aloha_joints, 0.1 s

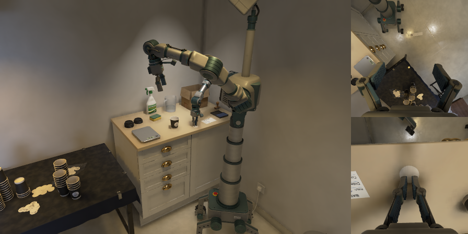R joints 82 69 -124 122 -118 57 -69, 314 -329 16, 0 0 -100, 76 65 0, 10. L joints -34 146 41 63 137 -115 15, 461 351 559, -24 0 -97, 0 100 0, 96. Torso joints 526. Base. Camera 224 1563 959, 12 -90 -42, -99 -14 0
[-0.595, 2.556, 0.718, 1.101, 2.392, -2.008, 0.268, 1.00, 1.432, 1.209, -2.163, 2.123, -2.055, 1.000, -1.201, 0.10, 0.526, 0.000, 0.000, 0.000]

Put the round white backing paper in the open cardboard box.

[-0.595, 2.557, 0.719, 1.100, 2.392, -2.009, 0.268, 1.00, 1.415, 1.202, -2.164, 2.156, -2.091, 1.009, -1.150, 0.10, 0.526, 0.000, 0.000, 0.000]
